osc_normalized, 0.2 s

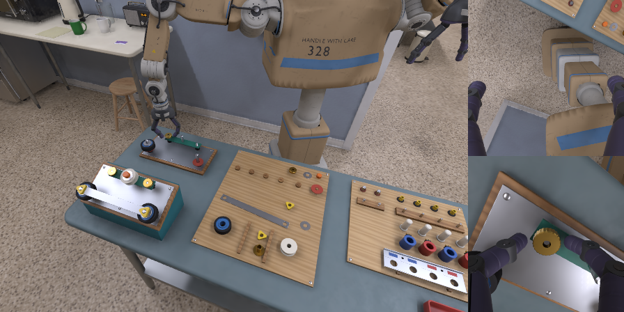R 48 -637 935, 0 0 -100, -6 100 0, 39, tips 0 -28 146, 0 27 147. L 282 200 1341, 0 0 -100, 0 -100 0, 126, tips 0 75 146, 0 -74 147. Base. Camera 915 -449 1653, -70 8 -71, 11 99 0

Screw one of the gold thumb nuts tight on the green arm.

[0.000, 0.000, 0.000, 0.002, -0.011, 0.592, 0.38, 0.000, 0.000, 0.000, 0.000, 0.000, 0.000, 0.000, 0.000, 0.000, 0.000, 0.000, 0.000, -1.00, 0.000, 0.000, 0.000, 0.000, 0.000, 0.000, 0.000, 0.000, 0.000]
